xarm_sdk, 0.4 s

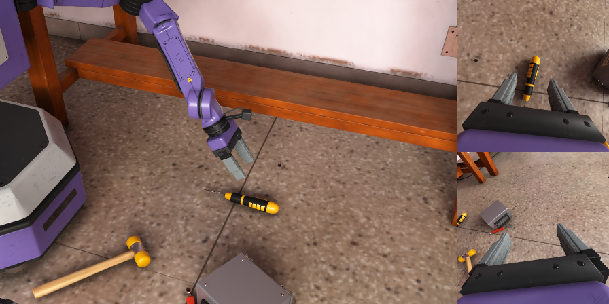R 529 -423 297, 77 29 -57, 34 -94 -1, 94. L 634 286 136, 55 -1 -83, 0 -100 1, 63. Camera 937 -729 1029, -25 74 -62, 94 33 1
right.set_servo_cartesian([528.7, -423.1, 296.7, -178.8, -55.4, 18.8])
right.set_gripper_position(850)
left.set_servo_cartesian([634.3, 286.3, 136.3, 179.0, -33.7, 0.6])
left.set_gripper_position(572)

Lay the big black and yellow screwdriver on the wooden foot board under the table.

right.set_servo_cartesian([528.8, -423.1, 296.5, -178.8, -55.3, 18.8])
left.set_servo_cartesian([640.7, 284.2, 51.3, 180.4, -34.6, -4.5])
